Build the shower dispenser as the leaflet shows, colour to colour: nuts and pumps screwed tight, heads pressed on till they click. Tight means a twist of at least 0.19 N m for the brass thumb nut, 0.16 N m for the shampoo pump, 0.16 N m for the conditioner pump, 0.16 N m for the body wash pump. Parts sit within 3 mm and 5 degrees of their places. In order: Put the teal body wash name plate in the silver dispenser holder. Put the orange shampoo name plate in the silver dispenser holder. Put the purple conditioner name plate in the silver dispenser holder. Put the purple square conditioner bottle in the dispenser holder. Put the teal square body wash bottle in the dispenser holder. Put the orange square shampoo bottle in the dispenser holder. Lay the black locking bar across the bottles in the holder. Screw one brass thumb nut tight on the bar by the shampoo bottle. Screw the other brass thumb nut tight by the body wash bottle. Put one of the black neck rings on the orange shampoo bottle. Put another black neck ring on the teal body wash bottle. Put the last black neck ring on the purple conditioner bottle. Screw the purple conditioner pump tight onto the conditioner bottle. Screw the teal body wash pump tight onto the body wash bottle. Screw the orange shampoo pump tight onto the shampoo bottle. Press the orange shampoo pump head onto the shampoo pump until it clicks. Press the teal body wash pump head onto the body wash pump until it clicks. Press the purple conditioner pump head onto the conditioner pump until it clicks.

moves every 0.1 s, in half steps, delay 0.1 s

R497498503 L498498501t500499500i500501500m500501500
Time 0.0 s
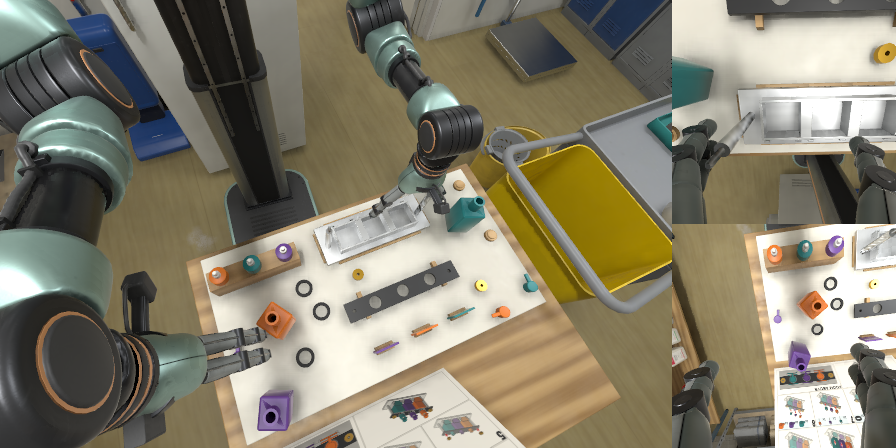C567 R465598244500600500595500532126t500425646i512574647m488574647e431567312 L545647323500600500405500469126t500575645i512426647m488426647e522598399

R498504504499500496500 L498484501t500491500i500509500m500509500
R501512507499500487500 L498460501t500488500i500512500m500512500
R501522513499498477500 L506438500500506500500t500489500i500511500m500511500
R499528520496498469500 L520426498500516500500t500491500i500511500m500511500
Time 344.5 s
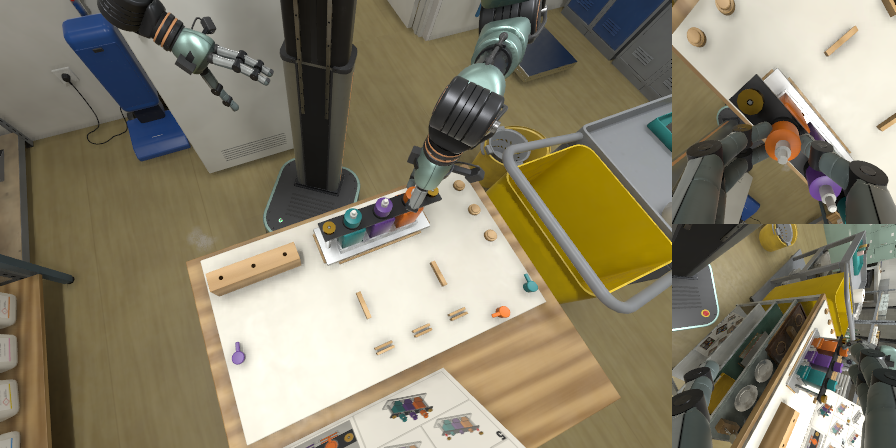C567 R458625376574565485563424483126t500425646i512574647m488574647e426584463 L546635322500600501463501407024t500522645i512480646m488480646e583589391

Lt500488496i500510497m500509497
L498498501500498500500t500496499i500503499m500503499
Lt500501500i500499500m500499500
L500498500500492500500t500502500i500498500m500498500
L501498502500454500500t500503500i500497500m500497500
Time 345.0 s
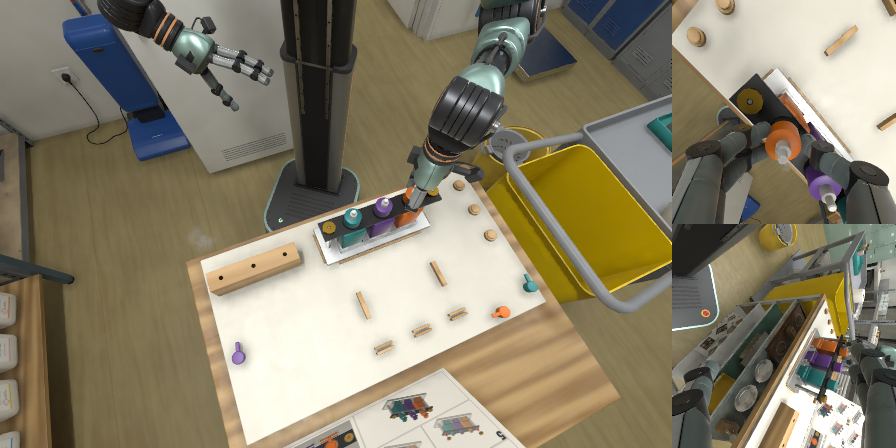C567 R458625376574565485563424483126t500425646i512574647m488574647e426584463 L546635322500600501466501406028t500524645i512479647m488479646e583589391

L501498502500412500500i500497500m500497500
L501498502500390500500t500502500
L501500502500388500500
L500500503500386500500i500498500m500499500
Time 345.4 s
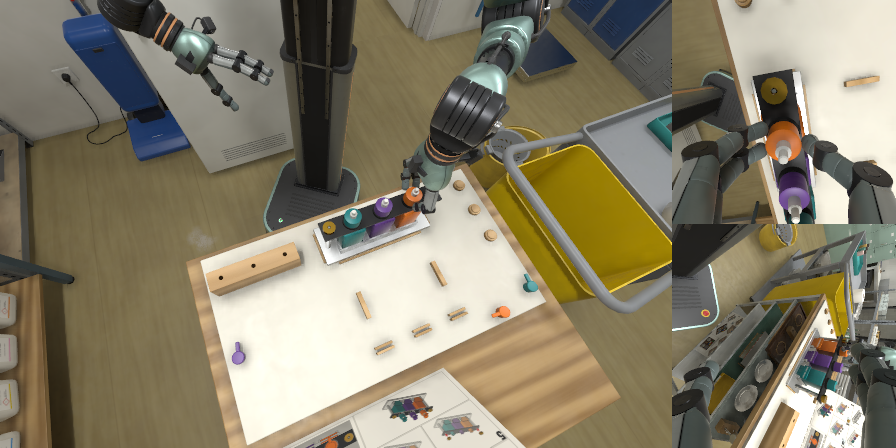C567 R458625376574565485563424483126t500425646i512574647m488574647e426584463 L546635322500600500536501407033t500526645i512476647m488476646e585588391

L498498501500386500500m500499500
L500498500500388500500m500499500
L501498502500388500500m500499500
L500498503500388500500m500499500
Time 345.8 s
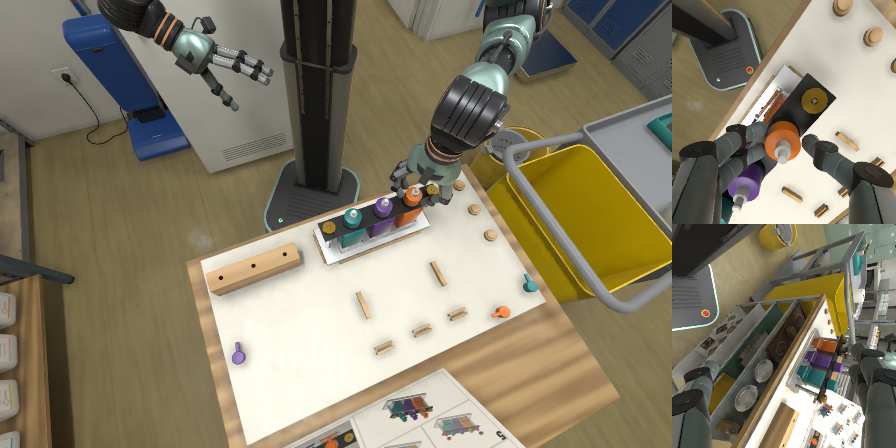C567 R458625376574565485563424483126t500425646i512574647m488574647e426584463 L546635322499600500590501456034t500526645i512475647m488475646e585587391

L500498503500388500500
L500500503500388500500
L498500501500388500500
L497498503500386500500
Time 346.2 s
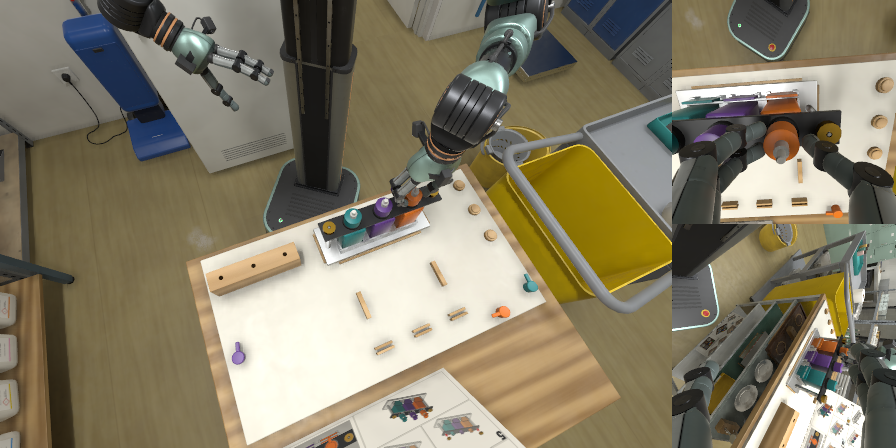C567 R458625376574565485563424483126t500425646i512574647m488574647e426584463 L546635323500600499593501537035t500526645i512474647m488475646e586587391

L497498503500396500500
L500498503500432500500
hold
hold
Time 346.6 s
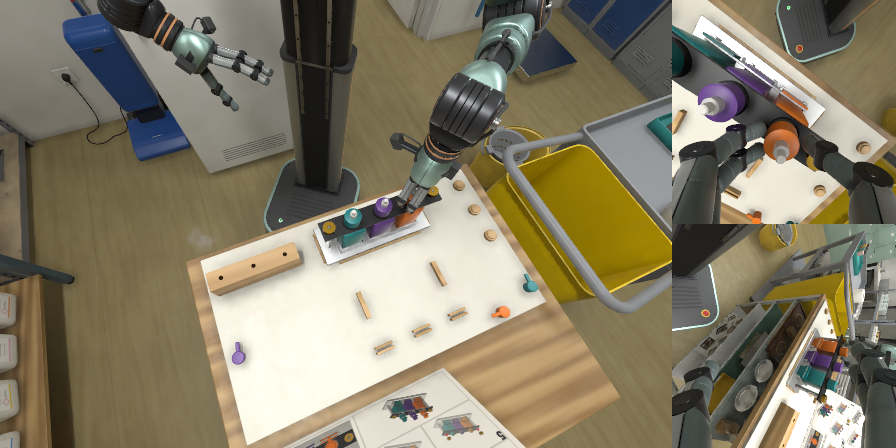C567 R458625376574565485563424483126t500425646i512574647m488574647e426584463 L546635323500600499556501583035t500526645i512474647m488474646e585587392

L498500501500500500500
hold
hold
L500498500t500496500i500504500m500504500
L500498500503500500500i500505500m500505500
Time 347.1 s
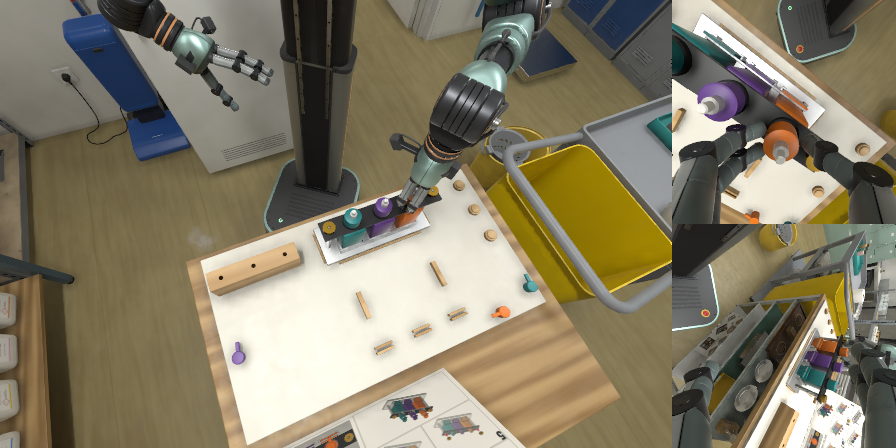C567 R458625376574565485563424483126t500425646i512574647m488574647e426584463 L546635323500600499555501583035t500526645i512474647m488474646e585588392

L500498500t500496500i500505500
L499498498500498500500t500496500i500505500m500505500
Lt500491497i500507498m500506498
L498498501500506500500t500481493i500513495m500513495
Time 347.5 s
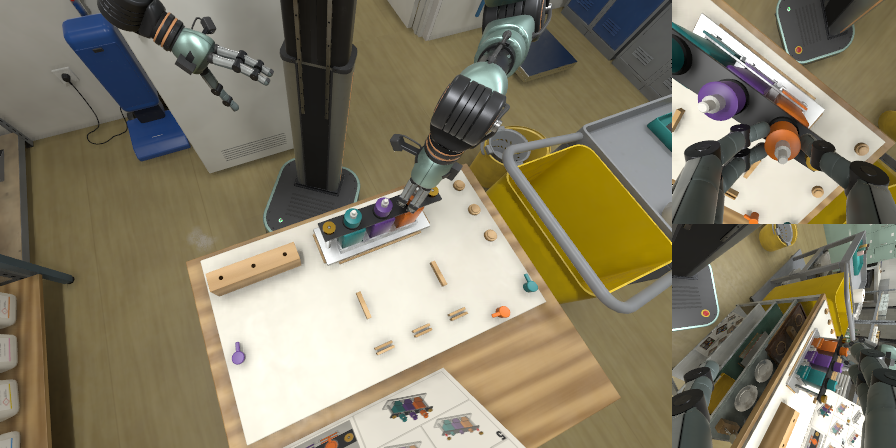C567 R458625376574565485563424483126t500425646i512574647m488574647e426584463 L546635323500600500555500584028t500523646i512479647m488478647e585588391

L501498502500542500500t500477489i500517493m500517493
L500498500500580500500t500480491i500515494m500515494
L500498500500596500500t500480492i500516495m500516495
L500498500500602500500
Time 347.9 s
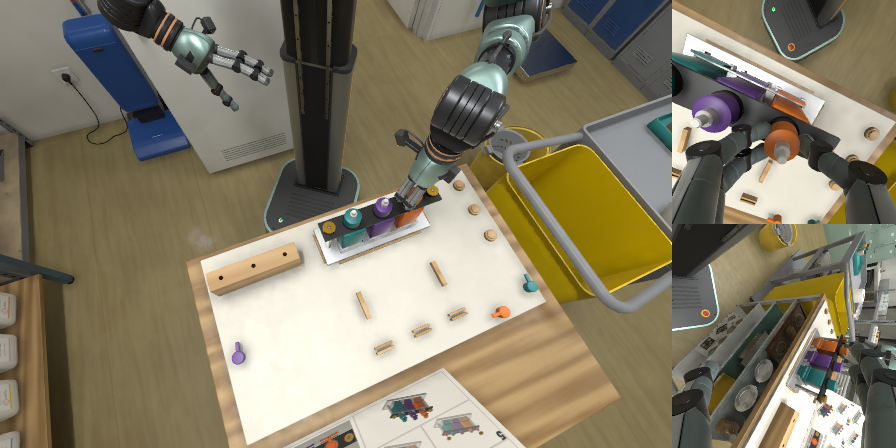C567 R458625376574565485563424483126t500425646i512574647m488574647e426584463 L546635322500600501583500556024t500521644i512480646m488479646e585588391

L500498500500602500500
L500498500500602500500
L500498500500602500500
L500498500500600500500
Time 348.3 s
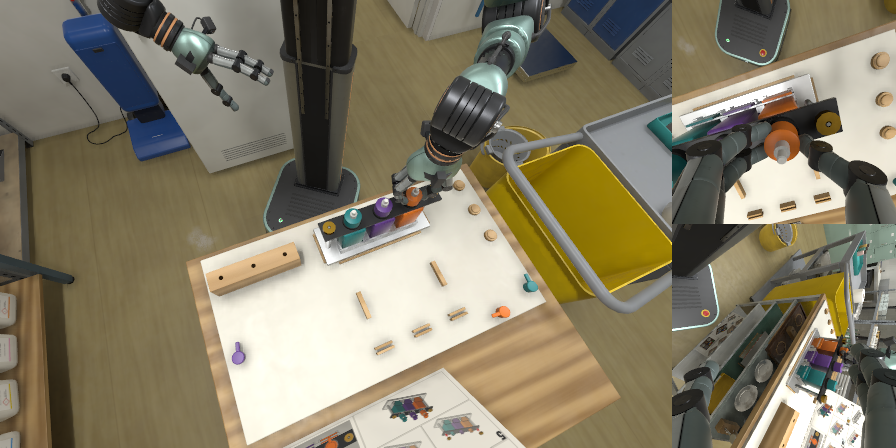C567 R458625376574565485563424483126t500425646i512574647m488574647e426584463 L546635322500600501600500493024t500521645i512480646m488479646e585588391

L498498501500602500500t500482493i500515495m500515495
L498498501500594500500
L498498501499560498500
L498498501499524498500m500514495
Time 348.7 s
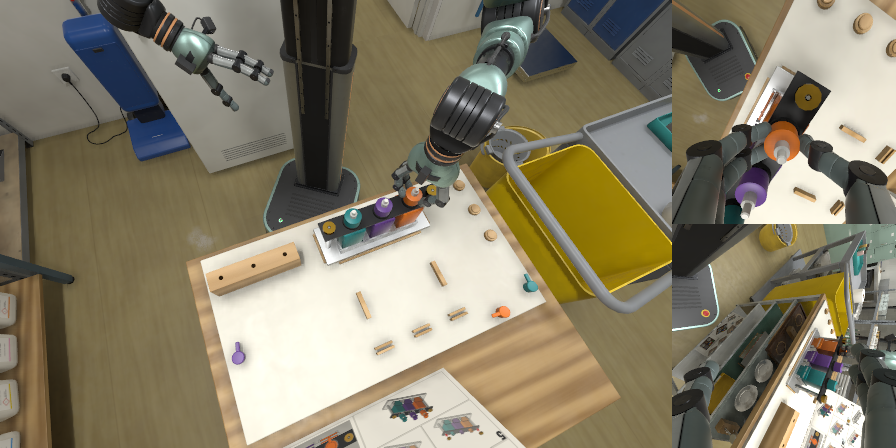C567 R458625376574565485563424483126t500425646i512574647m488574647e426584463 L546635322500600501566500425024t500521645i512480647m488479646e584588391

hold
hold
L500498500500524500500
L500498500500544500500
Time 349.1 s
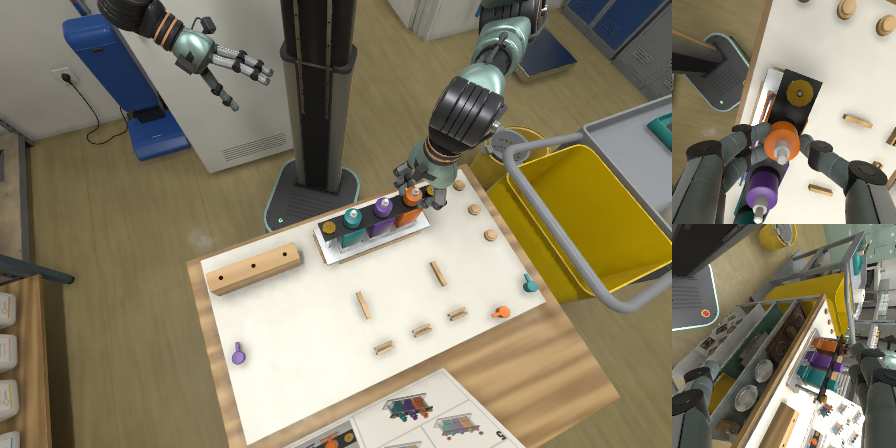C567 R458625376574565485563424483126t500425646i512574647m488574647e426584463 L546635322501600500563500422024t500521645i512480647m488480646e583588391

L500498500500534500500
hold
hold
Lt500487496i500511497m500510497
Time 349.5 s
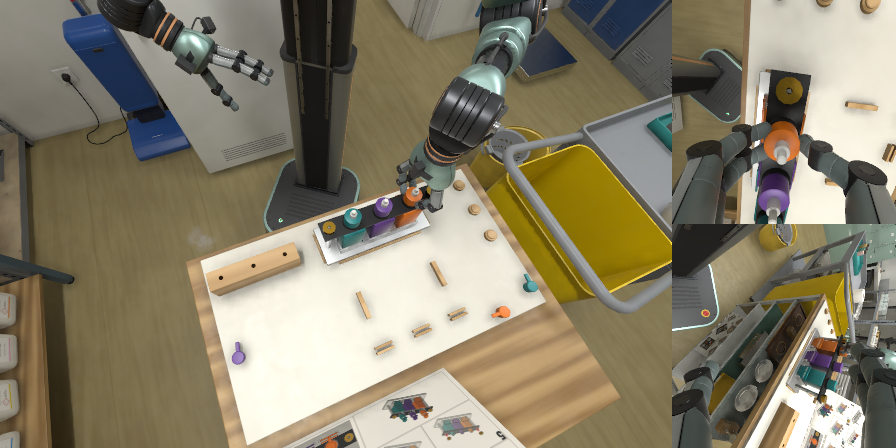C567 R458625376574565485563424483126t500425646i512574647m488574647e426584463 L546635322500600500546500411024t500521645i512480647m488480646e584588391

Lt500496499i500504499m500504499
Lt500501500i500499500m500499500
Lt500502500i500498500m500498500
Lt500503500i500497500m500496500
Lt500503500i500496500m500496500
hold
